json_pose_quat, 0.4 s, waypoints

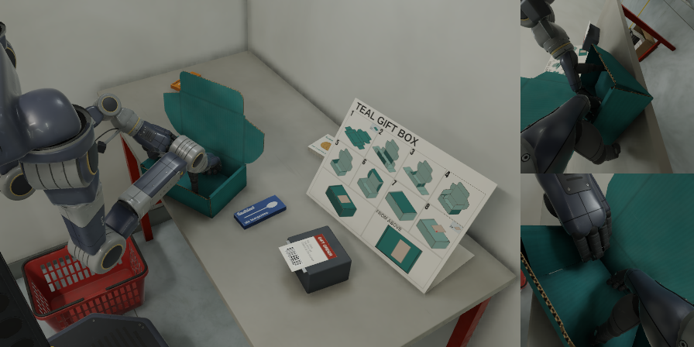R 466 18 815, 2 1 -100, 76 65 2, 91, tips 15 -8 124, 21 98 125, 4 98 124, -13 100 122, -28 100 105. L 442 152 829, 46 9 -88, -29 96 -6, 50, tips 15 -14 124, 21 -80 125, 4 -80 125, -12 -80 122, -28 -82 110. Base. Camera -60 -914 1774, 47 59 -66, 78 -62 0
{"right": {"position": [0.466, 0.018, 0.815], "rotation": [0.005, 0.417, 0.909, 0.007], "gripper": 0.091, "thumb": [0.015, -0.008, 0.124], "index": [0.021, 0.098, 0.125], "middle": [0.004, 0.098, 0.124], "ring": [-0.013, 0.100, 0.122], "little": [-0.028, 0.100, 0.105]}, "left": {"position": [0.442, 0.152, 0.829], "rotation": [0.242, -0.148, 0.959, 0.008], "gripper": 0.050, "thumb": [0.015, -0.014, 0.124], "index": [0.021, -0.080, 0.125], "middle": [0.004, -0.080, 0.125], "ring": [-0.012, -0.080, 0.122], "little": [-0.028, -0.082, 0.110]}, "base": [0.000, 0.000, 0.000]}

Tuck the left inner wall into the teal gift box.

{"right": {"position": [0.463, 0.014, 0.801], "rotation": [0.000, 0.411, 0.911, 0.000], "gripper": 0.088, "thumb": [0.015, -0.004, 0.125], "middle": [0.004, 0.098, 0.125], "ring": [-0.013, 0.099, 0.121], "little": [-0.028, 0.099, 0.105]}, "left": {"position": [0.446, 0.157, 0.827], "rotation": [0.304, -0.149, 0.941, 0.030], "gripper": 0.048, "index": [0.021, -0.077, 0.125]}}
